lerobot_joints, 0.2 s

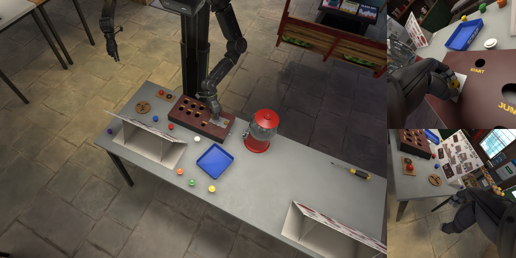R joints -13 63 -12 115 66 -45 -18, 396 -298 1013, 0 0 -100, 76 65 0, 50, tips 13 8 104, 20 71 106, 5 71 105, -8 34 56, -18 33 50. L joints 0 36 -17 86 -3 -65 81, 439 419 881, 1 1 -100, -57 -82 -2, 17, tips 13 -23 104, 21 -53 105, 5 -53 105, -8 -36 47, -18 -35 42. Torso joints 940. Base. Camera 1252 720 2090, -47 -25 -84, -48 88 0
{"right_j1.pos": -12.6, "right_j2.pos": 63.3, "right_j3.pos": -11.6, "right_j4.pos": 115.1, "right_j5.pos": 65.9, "right_j6.pos": -44.6, "right_j7.pos": -17.5, "right_grip.pos": 62, "right_thumb_x.pos": 12.6, "right_thumb_y.pos": 8.3, "right_thumb_z.pos": 104.1, "right_index_x.pos": 19.9, "right_index_y.pos": 70.5, "right_index_z.pos": 105.6, "right_middle_x.pos": 5.2, "right_middle_y.pos": 70.5, "right_middle_z.pos": 105.1, "right_ring_x.pos": -8.0, "right_ring_y.pos": 34.0, "right_ring_z.pos": 55.6, "right_little_x.pos": -18.0, "right_little_y.pos": 32.9, "right_little_z.pos": 50.0, "left_j1.pos": -0.4, "left_j2.pos": 36.4, "left_j3.pos": -17.4, "left_j4.pos": 86.2, "left_j5.pos": -3.1, "left_j6.pos": -65.2, "left_j7.pos": 80.5, "left_grip.pos": 22, "left_thumb_x.pos": 12.6, "left_thumb_y.pos": -22.8, "left_thumb_z.pos": 104.2, "left_index_x.pos": 20.5, "left_index_y.pos": -52.7, "left_index_z.pos": 105.4, "left_middle_x.pos": 5.1, "left_middle_y.pos": -53.1, "left_middle_z.pos": 104.7, "left_ring_x.pos": -8.3, "left_ring_y.pos": -36.4, "left_ring_z.pos": 46.5, "left_little_x.pos": -18.5, "left_little_y.pos": -35.1, "left_little_z.pos": 42.2, "t1.pos": 940.3, "forward.pos": 0.0, "left.pos": 0.0, "turn_left.pos": 0.0}

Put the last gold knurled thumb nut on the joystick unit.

{"right_j1.pos": -12.5, "right_j2.pos": 63.2, "right_j3.pos": -11.7, "right_j4.pos": 115.2, "right_j5.pos": 65.7, "right_j6.pos": -44.7, "right_j7.pos": -17.4, "right_grip.pos": 62, "right_thumb_x.pos": 12.6, "right_thumb_y.pos": 7.4, "right_thumb_z.pos": 104.9, "right_index_x.pos": 19.8, "right_index_y.pos": 70.7, "right_index_z.pos": 105.6, "right_middle_x.pos": 5.2, "right_middle_y.pos": 70.3, "right_middle_z.pos": 104.9, "right_ring_x.pos": -8.0, "right_ring_y.pos": 34.0, "right_ring_z.pos": 55.7, "right_little_x.pos": -17.8, "right_little_y.pos": 32.9, "right_little_z.pos": 50.1, "left_j1.pos": -2.7, "left_j2.pos": 42.8, "left_j3.pos": -20.5, "left_j4.pos": 86.7, "left_j5.pos": 3.2, "left_j6.pos": -52.0, "left_j7.pos": 70.3, "left_grip.pos": 3, "left_thumb_x.pos": 13.7, "left_thumb_y.pos": -37.3, "left_thumb_z.pos": 100.1, "left_index_x.pos": 19.0, "left_index_y.pos": -45.6, "left_index_z.pos": 103.2, "left_middle_x.pos": 5.0, "left_middle_y.pos": -47.0, "left_middle_z.pos": 102.4, "left_ring_x.pos": -8.3, "left_ring_y.pos": -36.5, "left_ring_z.pos": 46.3, "left_little_x.pos": -18.1, "left_little_y.pos": -34.7, "left_little_z.pos": 42.6, "t1.pos": 940.3, "forward.pos": 0.1, "left.pos": 0.1, "turn_left.pos": 0.0}
